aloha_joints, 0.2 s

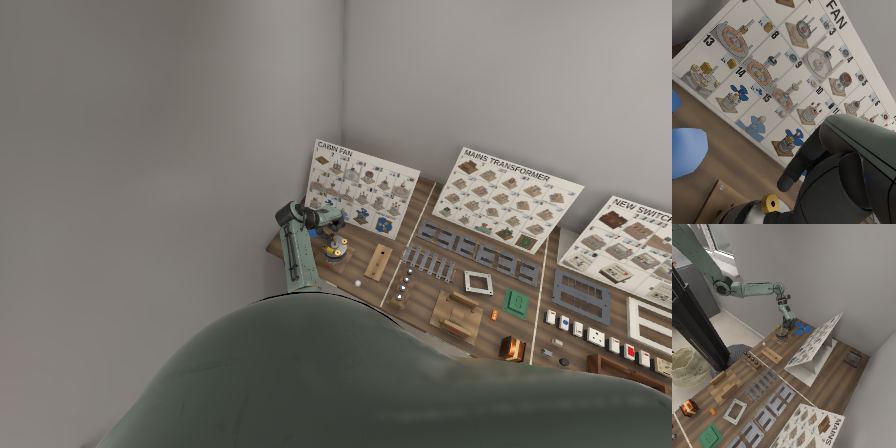R joints 4 15 76 -39 -78 48, 607 -163 116, -21 -19 -96, 60 -80 3, 13, tips 19 33 149, 21 79 150, 8 53 89, -13 48 79. Torso joints 834. Base. Head -17 57. Camera 97 -21 1001, 52 -16 -84, -30 -95 0
[0.065, 0.270, 1.327, -0.688, -1.354, 0.842, 0.12, 0.019, 0.033, 0.149, 0.021, 0.079, 0.150, 0.008, 0.053, 0.089, -0.013, 0.048, 0.079, 0.834, 0.000, 0.000, 0.000, -0.302, 1.001]

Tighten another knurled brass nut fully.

[0.070, 0.246, 1.328, -0.679, -1.283, 0.802, 0.11, 0.019, 0.033, 0.149, 0.021, 0.078, 0.150, 0.008, 0.053, 0.089, -0.013, 0.048, 0.080, 0.834, 0.000, 0.000, 0.000, -0.303, 1.000]
